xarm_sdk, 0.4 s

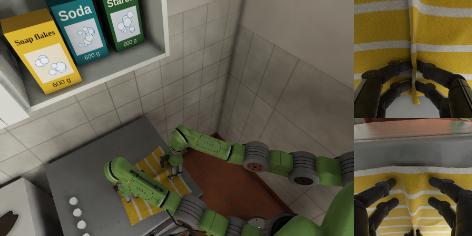R 579 275 21, 1 30 -96, -100 3 0, 49, tips 18 -33 147, 18 32 146, -18 33 147, -18 -32 147. L 584 486 12, 0 0 -100, -100 3 0, 0, tips 19 8 143, 18 -7 142, -18 -7 143, -18 7 143. Camera 158 479 1000, 53 -33 -78, -55 -83 -3
right.set_servo_cartesian([578.6, 275.3, 20.6, -179.9, 17.2, -91.7])
right.set_gripper_position(330)
right.move_thumb(18.4, -32.7, 146.8)
right.move_index(18.4, 32.3, 146.1)
right.move_middle(-18.4, 32.7, 146.6)
right.move_ring(-18.4, -32.5, 146.6)
left.set_servo_cartesian([583.6, 486.0, 12.0, 179.8, 0.2, -91.8])
left.set_gripper_position(0)
left.move_thumb(18.6, 8.0, 143.3)
left.move_index(18.4, -6.8, 142.0)
left.move_middle(-18.4, -7.4, 142.8)
left.move_ring(-18.4, 7.5, 142.6)

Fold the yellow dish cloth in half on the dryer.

right.set_servo_cartesian([578.7, 275.7, 15.8, -179.9, 17.1, -91.7])
right.set_gripper_position(269)
right.move_thumb(18.4, -27.8, 146.8)
right.move_index(18.4, 28.2, 147.0)
right.move_middle(-18.4, 27.7, 146.6)
right.move_ring(-18.4, -27.5, 146.6)
left.set_servo_cartesian([583.5, 486.0, 6.7, 179.7, 0.1, -91.7])
left.move_thumb(18.6, -17.8, 127.3)
left.move_index(18.4, 27.2, 118.0)
left.move_middle(-18.4, 27.7, 118.5)
left.move_ring(-18.4, -26.8, 118.3)
